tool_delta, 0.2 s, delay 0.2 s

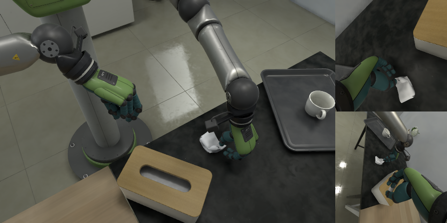R -112 489 363, 0 98 -18, 100 0 -2, 15, tips 15 32 124, 23 61 126, 6 62 125, -10 40 66, -22 39 60. L 169 662 367, -26 91 33, -57 -42 71, 14, tips 15 -32 124, 23 -62 125, 6 -61 125, -10 -40 66, -22 -39 60. Camera 708, 0 80 61, 100 1 0

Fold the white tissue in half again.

R500500500500500500499t500500500m500500500r500500500l500500500 L499525490530500500501t500500500m500499500r500500500l500501500
